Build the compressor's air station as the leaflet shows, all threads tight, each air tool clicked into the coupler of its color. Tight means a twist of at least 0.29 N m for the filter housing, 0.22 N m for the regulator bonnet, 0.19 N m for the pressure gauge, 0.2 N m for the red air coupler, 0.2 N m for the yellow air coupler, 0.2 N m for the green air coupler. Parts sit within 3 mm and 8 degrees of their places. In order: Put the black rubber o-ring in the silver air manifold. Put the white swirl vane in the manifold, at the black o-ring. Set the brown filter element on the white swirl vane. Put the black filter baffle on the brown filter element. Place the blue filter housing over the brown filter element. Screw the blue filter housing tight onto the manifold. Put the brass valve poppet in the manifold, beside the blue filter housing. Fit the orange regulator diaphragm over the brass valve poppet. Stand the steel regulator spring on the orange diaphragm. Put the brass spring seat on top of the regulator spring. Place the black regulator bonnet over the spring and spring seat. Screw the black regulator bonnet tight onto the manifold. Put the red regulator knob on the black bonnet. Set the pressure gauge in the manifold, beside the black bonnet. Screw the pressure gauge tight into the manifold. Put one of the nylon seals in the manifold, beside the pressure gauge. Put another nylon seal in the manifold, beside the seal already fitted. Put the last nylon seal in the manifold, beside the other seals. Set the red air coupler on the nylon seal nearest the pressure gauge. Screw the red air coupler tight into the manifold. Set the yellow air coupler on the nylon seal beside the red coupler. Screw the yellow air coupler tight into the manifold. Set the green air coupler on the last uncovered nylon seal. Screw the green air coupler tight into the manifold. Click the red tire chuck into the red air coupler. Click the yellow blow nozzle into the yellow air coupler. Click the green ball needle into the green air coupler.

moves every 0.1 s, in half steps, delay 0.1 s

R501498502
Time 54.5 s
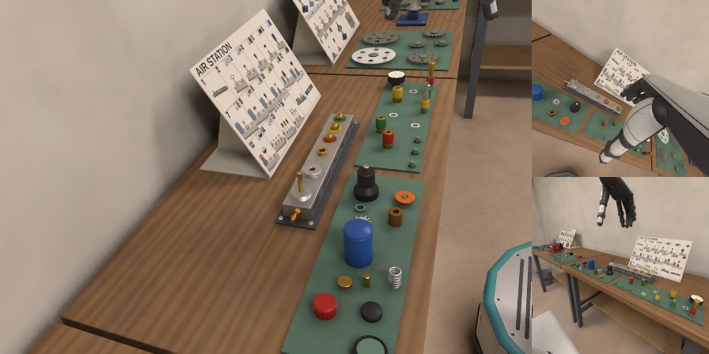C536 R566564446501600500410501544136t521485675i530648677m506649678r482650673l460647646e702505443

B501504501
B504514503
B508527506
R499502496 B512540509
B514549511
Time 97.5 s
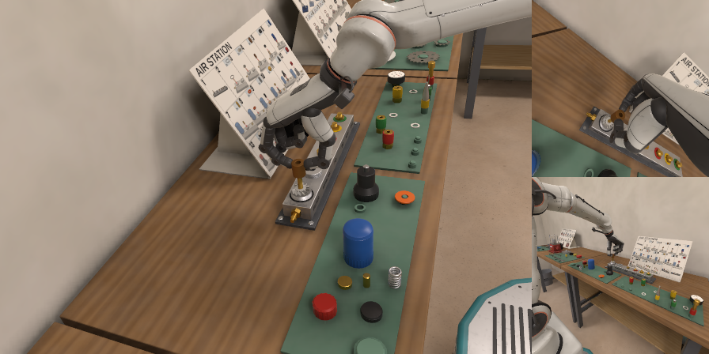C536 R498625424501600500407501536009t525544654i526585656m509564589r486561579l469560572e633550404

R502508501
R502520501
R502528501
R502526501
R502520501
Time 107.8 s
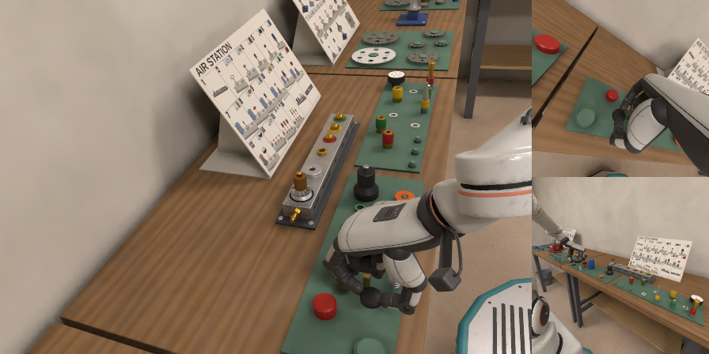C536 R521640356501600499419501559014t524542654i525590656m509564590r486560580l469559572e637550393

R491434537500496498500
R482446562500492498500
R474468580500490500500
R473486591500490500500
R470492598500490502500
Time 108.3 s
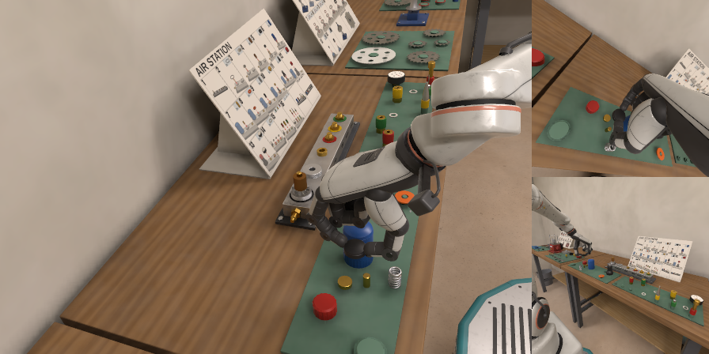C536 R516627371502600499416502554014t524542654i525590656m509564590r486560580l469559572e642549397

R469492600500490502500
R469492600500490502500
R466492599500490502500
R467492601502490501500
R467494601502490501500
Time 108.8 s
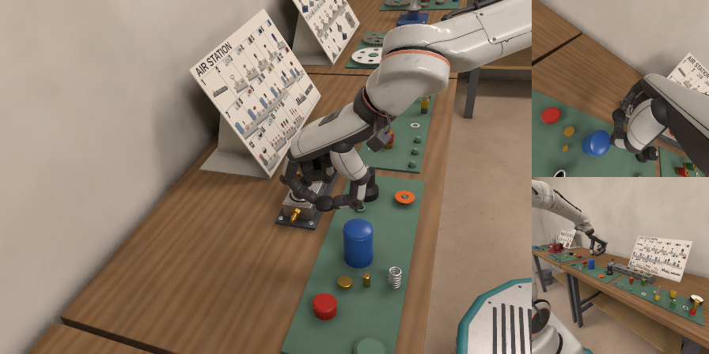C536 R507625397502600499411503545014t524542654i525590656m509564590r486560580l469559572e642549400

R470492596501492504500
R473492591501492504500
R478494577500492502500
R482498560500494502500
R490508535
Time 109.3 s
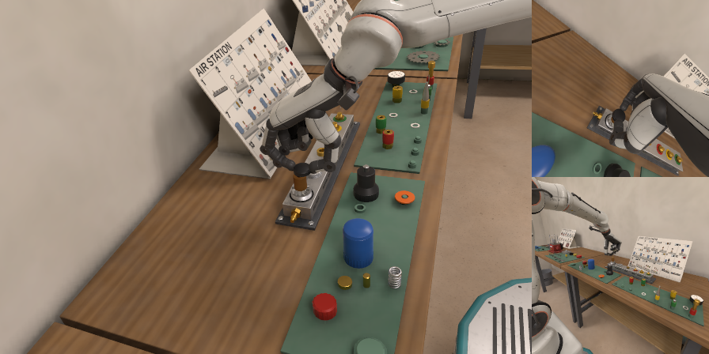C536 R499624421502600499407503537014t524542654i525590656m509564590r486560580l469559572e635550403

R496516519
R499514506
hold
hold
hold
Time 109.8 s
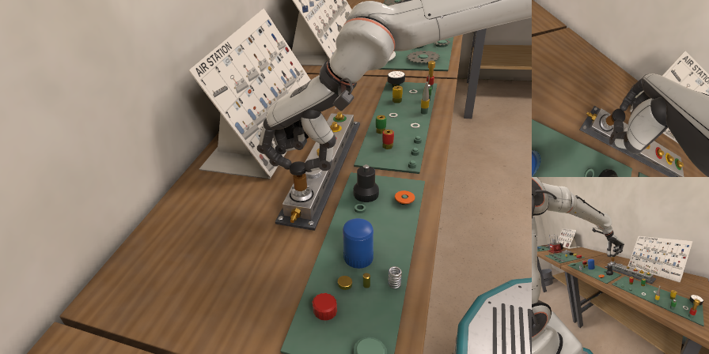C536 R498626425501600499407502537014t524542654i525590656m509564590r486560580l469559572e633550404

R504500499
R504504499
R504508499
R502508500
hold
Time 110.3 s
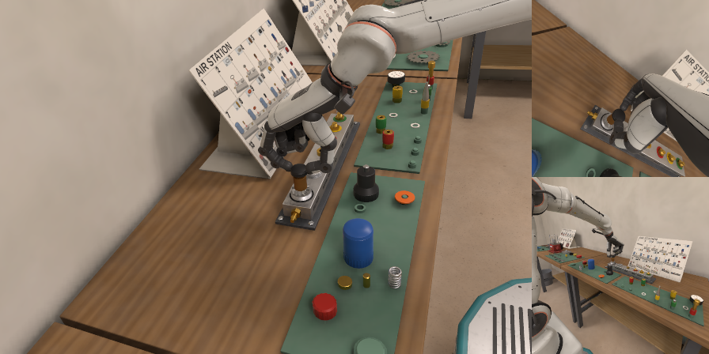C536 R498628424501600499407502537014t524542654i525590656m509564590r486560580l469559572e633550404

hold
R502500500
hold
hold
R502506501
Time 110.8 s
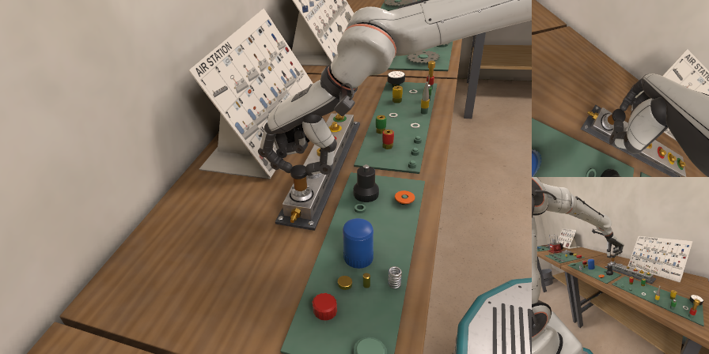C536 R498628424501600499407501537014t524542654i525590656m509564590r486560580l469559572e633550404

R502512501
R502510500
R502504500
R502498500
R502492500
R502492500
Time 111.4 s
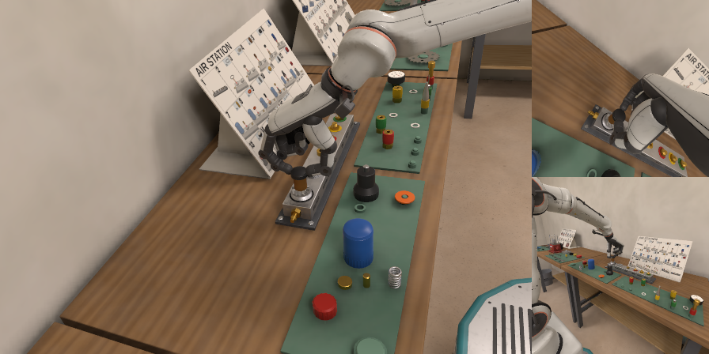C536 R498629424501600499407501537014t524542654i525590656m509564590r486560580l469559572e633550404

Rt502509497i501492498m500500499r499501499
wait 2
Rt502507497i501493497
Rt500502499i500498499
Rt500499500i500501500
Ri500501500
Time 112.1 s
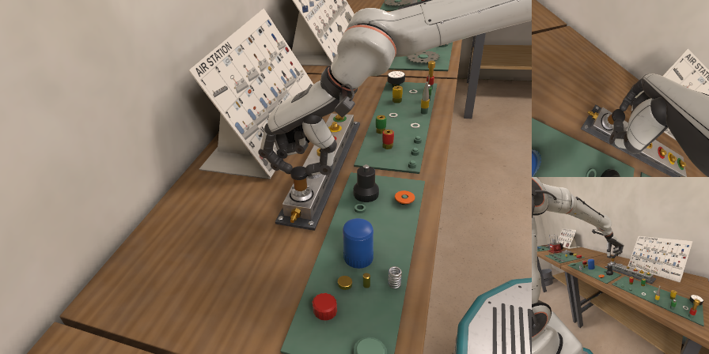C536 R498629424501600499407501537014t524542655i525590657m509564589r485561579l469560572e633550404

Rt500498500i500502500
Rt500497500i500502500
Rt499494500i499506499m500499503r500499502l500499502
R502498501t499494500i499507499m500499508
Rt500496500m500499508r500497509l501497507
Rm500500509r500498506l501499504
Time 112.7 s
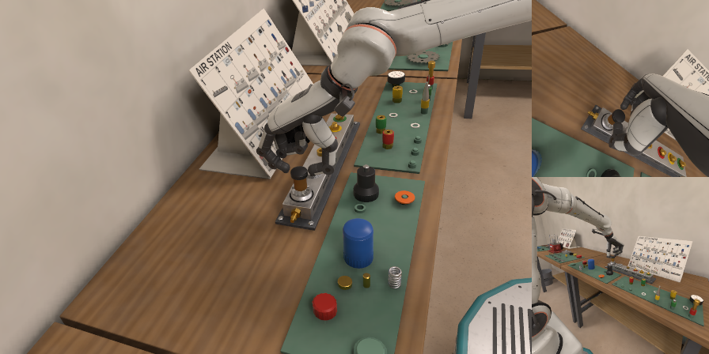C536 R498628424501600499407501537023t523536654i524597656m509563592r485560581l468559574e633550404

Rm500500508l501498507
Rm500499507r500500503l501499506
hold
Rr500500503
Rm500500501r500500503l501500501
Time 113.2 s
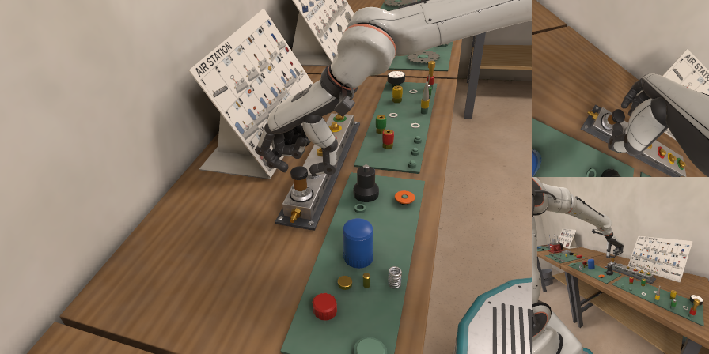C536 R498628424501600499407501537025t524534654i524599656m509562605r486558589l469556583e633550404

R502490500r500500503
R502480500r500500503
R502466501
R504460501
R502462501
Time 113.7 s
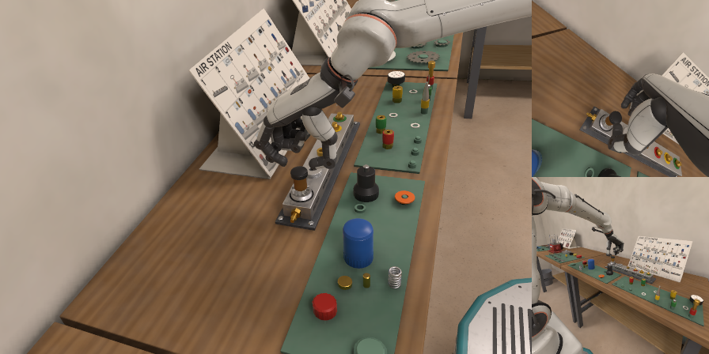C536 R498624424501600499407501537025t524534655i524599656m509562605r486557594l470556584e634550404

R502472500500498500500
R502484500
hold
R502498501
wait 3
Rt500500502i500501503m500500501
Rt500492511i500512514m499501516
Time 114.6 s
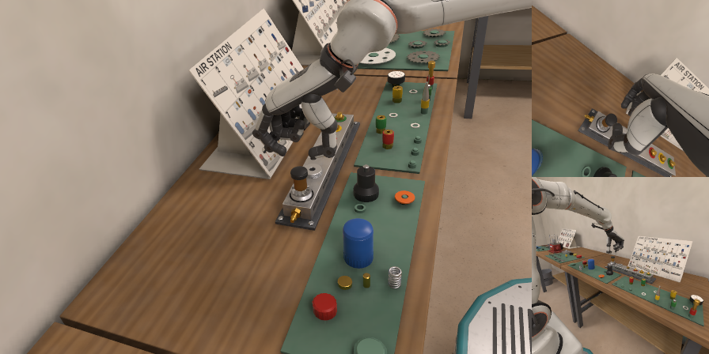C536 R498619424501600499407501536025t524534655i523599656m509562606r486557594l470556584e634550404

Rt501478520i503530521m498516545
Rt499460519i509541516m499556565
Rt501461508m501575552
Rt498476500i507512501m502560523
Rt498490498i503506499m502531502
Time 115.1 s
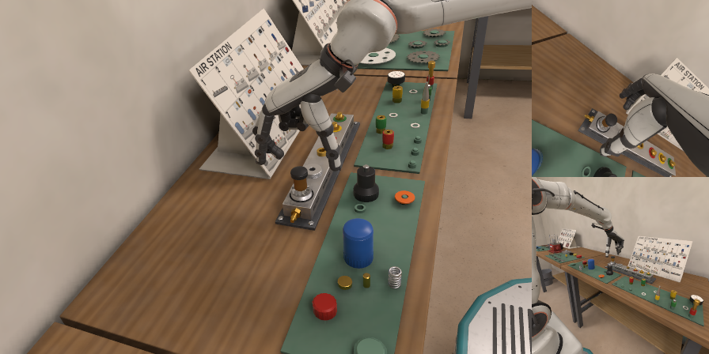C536 R498619424501600499407501536123t524490677i532644678m508625678r486557594l470556584e634550404

Rm501516499
hold
hold
Rt500499500
hold
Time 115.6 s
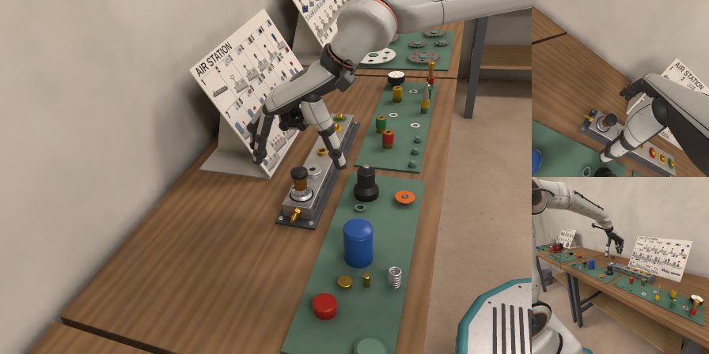C536 R498619424501600499407501536136t522485675i534648677m509649678r486557594l470556584e634550404

R503498497t500508501i500494501m500497500
R508498490500494500500t500513502i500488501m500491500
R515500478500488502500t500514501i500486500m500488500
R525500459500480502500i500489500m500488500
R534500444500472500500i500489500m500488500
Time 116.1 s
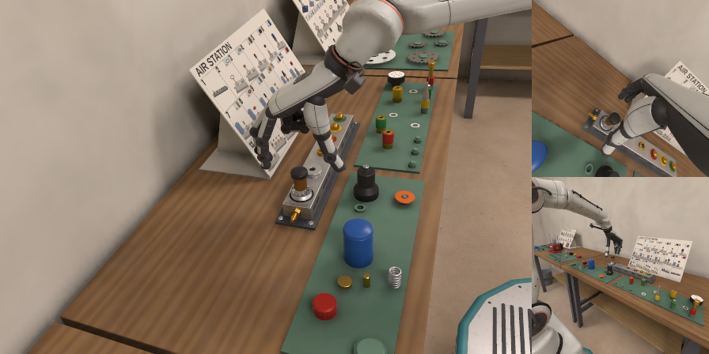C536 R500619421501600500405501530118t522497677i534634678m509638678r486557594l470556584e636550404

R540500435500466500500i500487500m500488500
R545500429500462500500t500502498i500488500m500488500
R544500428498462499500t500508500i500488500m500488500
R544500428498462499500t500512500i500495500m500488500
R543502430498462499500t500512500i500495500m500495500
